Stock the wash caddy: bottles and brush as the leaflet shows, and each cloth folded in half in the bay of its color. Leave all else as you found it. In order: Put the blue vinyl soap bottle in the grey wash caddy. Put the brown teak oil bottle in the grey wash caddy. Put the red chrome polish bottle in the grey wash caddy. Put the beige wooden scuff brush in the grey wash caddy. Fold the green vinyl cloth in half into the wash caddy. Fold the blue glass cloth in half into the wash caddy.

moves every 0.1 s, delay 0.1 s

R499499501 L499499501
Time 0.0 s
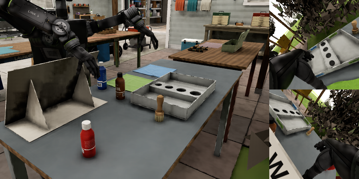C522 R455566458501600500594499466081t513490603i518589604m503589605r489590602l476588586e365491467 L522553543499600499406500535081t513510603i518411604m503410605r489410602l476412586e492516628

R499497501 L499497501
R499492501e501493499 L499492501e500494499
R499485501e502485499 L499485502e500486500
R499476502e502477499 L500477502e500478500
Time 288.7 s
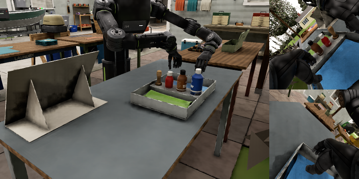C522 R562585560498600497566504575045t512511604i518568606m503568605r489568602l477570592e479539521 L596582534491599490566513574040t512487604i518435605m503434606r489434602l477432592e604532626

R493476513501505500500t500494500i500506500m500506500r500507500l501504500 L507472533504502497500t500506500i500493500m500493500r500493500l500494499
R492479514501504499500t500498500i500502500m500502500r500502500l500503500 L508475534504502497500t500502500i500498500m500498500r500498500l500499499
R492481516501504499500t500493500i500506500m500507500r500506500l500506498 L507478536503503498500t500507500i500494500m500494500r500494500l500495499
R491483516501503499500t501497500i500502500m500502500r500502500l500502499 L505480536503503499500t500502500i500499500m500499500r500499500l500498500
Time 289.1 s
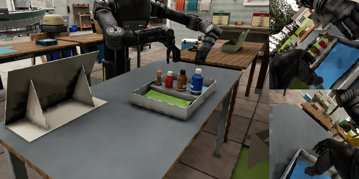C522 R560577565498600498569503572055t512506605i518573606m503573605r489574602l477575592e478537519 L598573545495600494568508573050t512492604i518429605m503429606r489429602l477428591e609526636

R490483516501503500500t501494500i500506500m500506500r500506500l500506498 L503480537503503499500t500507500i500494500m500494500r500494500l500494499
R490484515501503500500t500497500i500503500m500503500r500503500l500503499 L502480539503502499500t500502500i500498500m500498500r500498500l501500501
R490484516501503500500t500494500i500506500m500506500r500506500l500505498 L501481540502502498500t500507500i500493500m500493500r500493500l501497499
R490485516501503500500t500497500i500503500m500503500r500503500l500502499 L501483541502502498500t500502500i500497500m500497500r500497500l500498499
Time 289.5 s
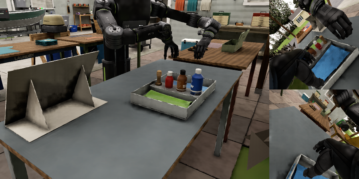C522 R557573569499600499572502570065t513501605i518578606m503578606r489578602l477580590e478536519 L599568555496600497569505572059t512497605i518425605m503425606r489425603l477424591e610523644

R489486516501503499500t500495500i500505500m500505500r500505500l500504498 L500484541502502499500t500506500i500494500m500493500r500493500l499493497
R489487516501503499500 L499484542502502499500t500503500i500497500m500497500r500497500l500496499
R489488515t500496500i500503500m500504500r500504500l500503498e500496497 L497485543502502499500t501506500i500495500m500495500r500495499l500496498
R488489515500503500500t500497500i500502500m500504500r500503500l500502499 L496487545502502499500t501503500l500498499
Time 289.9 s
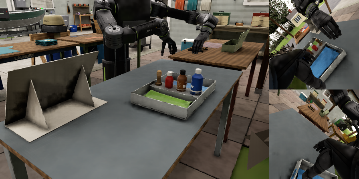C522 R554568575500600500574501567078t512494605i518585606m503584606r489584602l477584588e477536518 L600562571499600498571502570073t512504605i518418605m503418606r489418602l477418589e611518660

R487490515t500497499i500502499r500503500 L496488546502502499500t500504500i500496500m500495500r500495500l500496498
R486491516501502500500t500497499i500503499m500503500r500504500l500501500 L497489546501502500500i500497500
R486492516501502499500l500502499 L496491546501502500500t500504499i500497499m501496499r501497500l500496498
R486494515m500502500 L494493545501502500500
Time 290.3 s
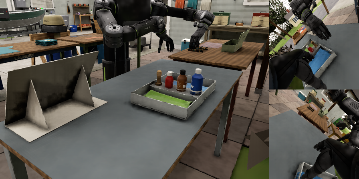C522 R550565579500600500576500565081t512491604i518586605m503588606r489589602l477586587e478535518 L599559584500600500572501569081t512507604i518413605m503413606r489413602l477415587e609514670

R488496514t500499500 L493495541i500498499r500498500l500498499
R490498512 L494497535t500501500m500499500
R492499510t500499500i500501500 L495499526501501500500
R494499506 L497501519
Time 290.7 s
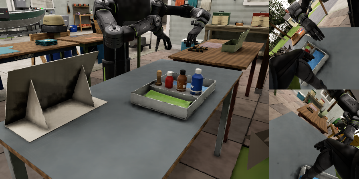C522 R547564584500600500577500564081t512490603i518588604m503589606r489590602l477587586e477536518 L597558598500600500573500568081t513510603i518415606m504411605r489410602l477413586e604507684

L498501511m500499500
hold
hold
hold
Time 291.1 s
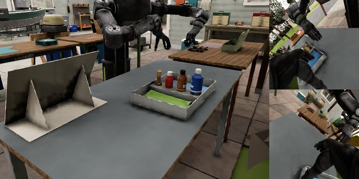C522 R546564585500600500577500564081t512489603i518589604m503589606r489590602l477587586e477536518 L597558601500600501574500567081t513510603i518415606m504410605r489410602l477412586e603506687

hold
hold
L498499500
L498499499
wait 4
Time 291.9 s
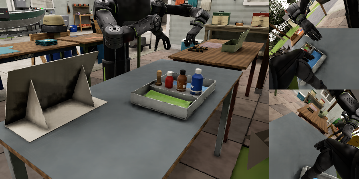C522 R546564585500600500577500564081t512489603i518589604m503589606r489590602l477587586e478536518 L597558600500600501574500567081t513510603i518415606m504410605r489410602l477412586e603506686

hold
hold
hold
hold
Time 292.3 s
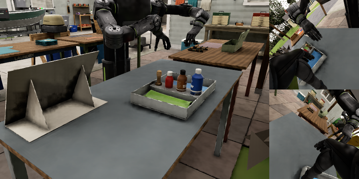C522 R546564585500600500577500564081t512489603i518589604m503589606r489590602l477587586e478536518 L597558600500600501574500567081t513510603i518415606m504410605r489410602l477412586e603506686

hold
hold
hold
hold
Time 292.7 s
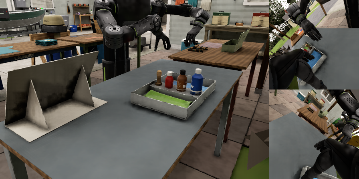C522 R546564585500600500577500564081t512489603i518589604m503589606r489590602l477587586e478536518 L597558600500600501574500567081t513510603i518415606m504410605r489410602l477412586e603506686

done
